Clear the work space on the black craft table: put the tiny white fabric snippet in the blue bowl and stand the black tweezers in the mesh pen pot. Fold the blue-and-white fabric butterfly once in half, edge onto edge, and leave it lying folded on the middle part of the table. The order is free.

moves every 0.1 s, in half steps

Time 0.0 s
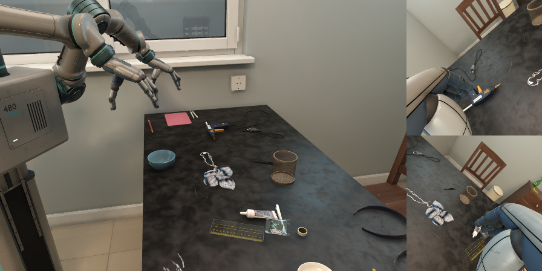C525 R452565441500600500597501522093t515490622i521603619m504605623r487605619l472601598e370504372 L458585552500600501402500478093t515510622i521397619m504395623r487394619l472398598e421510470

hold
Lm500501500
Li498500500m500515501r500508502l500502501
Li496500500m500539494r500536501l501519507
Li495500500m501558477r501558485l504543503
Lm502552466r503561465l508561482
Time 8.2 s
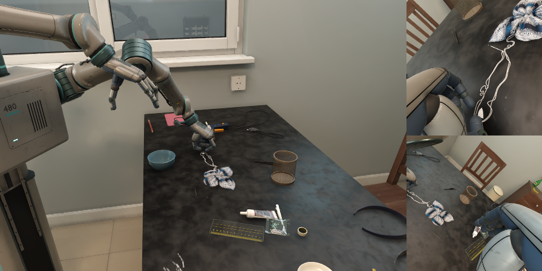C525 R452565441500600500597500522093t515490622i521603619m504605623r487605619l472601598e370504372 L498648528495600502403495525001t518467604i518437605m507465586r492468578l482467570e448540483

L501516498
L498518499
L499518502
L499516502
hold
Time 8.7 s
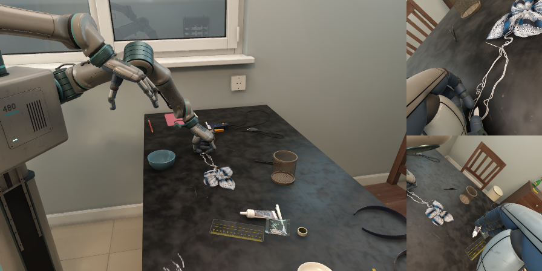C525 R452565441500600500597500522093t515490622i521603619m504605623r487605619l472601598e370504372 L498651528496600501403495524000t518467604i519439603m507464586r492468578l482467570e449542484

hold
Lt500499500
Lt500495500i500503501
L495512502
Lt500496500
Lt500497501i500503501
L497510501i500503501
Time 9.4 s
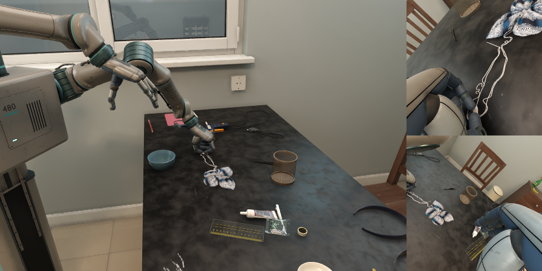C525 R452565441500600500597500522093t515490622i521603619m504605623r487605619l472601598e370504372 L498651528495600501403495524000t517462603i519443602m507464586r492468578l482467570e449542484

Lt500502501i500503501
Lt500504501i500503500
Li500503500
Li500503500
Lt500502502i500501501
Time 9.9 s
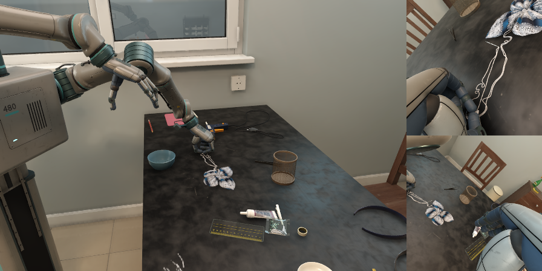C525 R452565441500600500597500522093t515490622i521603619m504605623r487605619l472601598e370504372 L498651528495600502403495524000t517463602i520449601m507464586r492468578l482467570e449542484

Lt500499501i500501500m500500499r500501499l501501500
Lt501497500i501502499m500502496r500501496l501501497
L497506501l502501496
L499500502t500497501i500503499m500502496r500501496
L500494500m500502496r500501496l501501496
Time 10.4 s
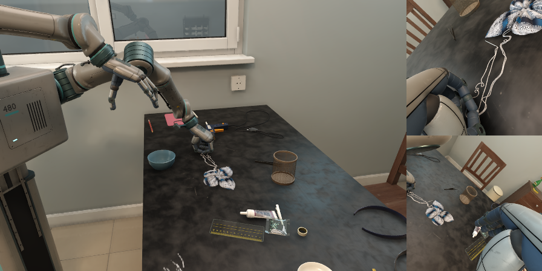C525 R452565441500600500597500522093t515490622i521603619m504605623r487605619l472601598e370504372 L497651528495600502403495525000t518460602i521449601m507466582r492469575l483468566e449542484

L500488500t500498500m500502496r500501496l501501496
L500484500t501497499i501504498m500501496r500501496
L498480499t501496499m500501496r500501496l501500497
L496476499i501504497r500501496l501500497
L496470499m500500497r500501496
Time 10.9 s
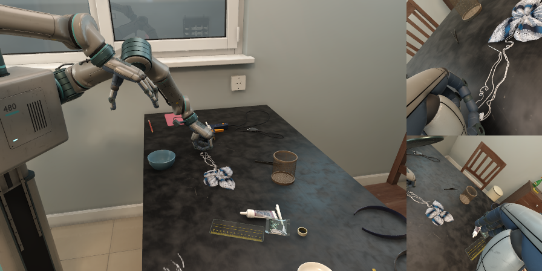C525 R452565441500600500597500522093t515490622i521603619m504605623r487605619l472601598e370504372 L497647528495600502403495524000t517460603i521450602m507468577r492471569l483469561e448539483

L496468499i499501498r500500496
L498480499m500499498
Lm500499498
Lt500499499i500501499
Lm500500501r499499500l500499503
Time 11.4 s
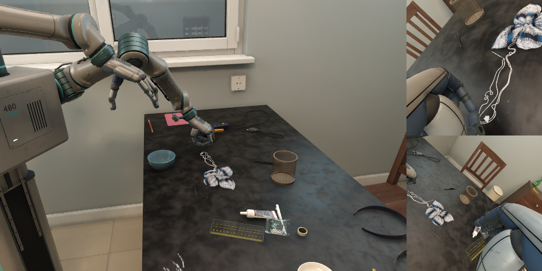C525 R452565441500600500597501522093t515490622i521603619m504605623r487605619l472601598e370504372 L496642528495600502403495524000t517459603i520448602m507467573r492471567l483469559e446536482

L498502499498502499500m500500503r499499501l500500502
L498500499498502495500t501500500i500499500m500499503r499499503l500499505
L500500500497494490500t501504501i499494502m500498506r500499504l500499506
L500500500498458493500t500506501i498491502r500498505l500500504
L500500500501422498500t500506501i499492502r500499503l500500506
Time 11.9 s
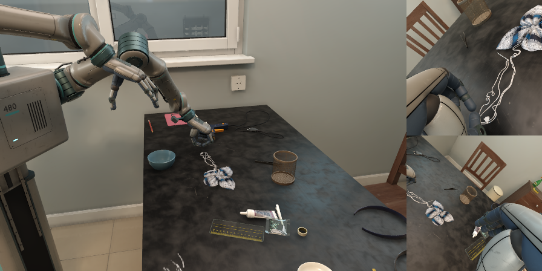C525 R453565442500600499597501522093t515490622i521603619m504605623r487605619l472601598e370504372 L497642528499600499401499512000t518463604i519443604m507466579r492469573l483469564e446535480

L498500499502406501500m500499503r500499503l500500505
L498502499502404501500m499499503
L500502500500402500500r500500502
L500500500500402500500m500499503l500499502
L502498501502402501500m500499503r500500501
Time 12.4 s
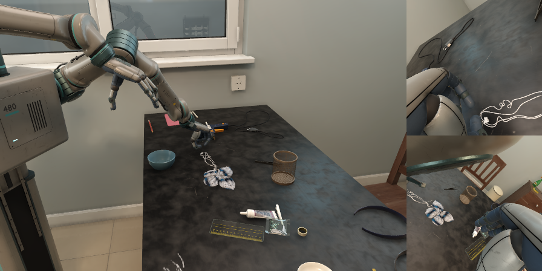C525 R452565441500600500597501522093t515490622i521603619m504605623r487605619l472601598e370504372 L496642528500600499429500430000t518466604i519438605m506464583r492468577l482469569e440531470

L500500500501410503500
L501506498499444504500m500500502l500499501
L502512501495480502500
L501514503495496502500m500500501
L500514500495500502500
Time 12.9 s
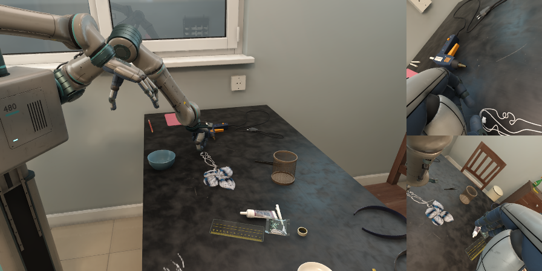C525 R453565441500600500597500522093t515490622i521603619m504605623r487605619l472601598e370504372 L496644528499600497465497406000t518466604i519438605m506464586r492468578l482468570e442529477

L502508501
hold
hold
hold
L496512499
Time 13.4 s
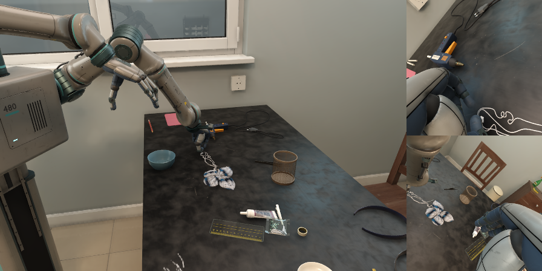C525 R452565441500600500597500522093t515490622i521603619m504605623r487605619l472601598e370504372 L497646528498600496465495406000t518466604i519438605m506464586r492468578l482468570e442529479

L492524499
L494524498
L498518499
L500516500
L500516500
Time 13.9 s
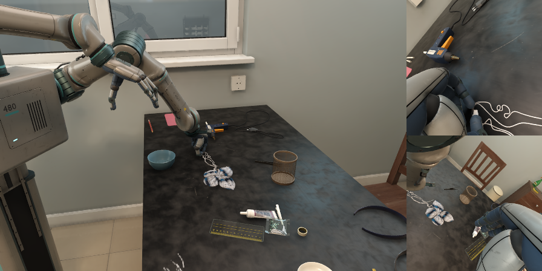C525 R452565441500600500597500522093t515490622i521603619m504605623r487605619l472601598e370504372 L496651528499600496465496406000t518466604i519440603m506464586r492468578l482468570e444534477

L499514497
Li499498502
Li499497503
hold
Lt500495500i500502502
hold
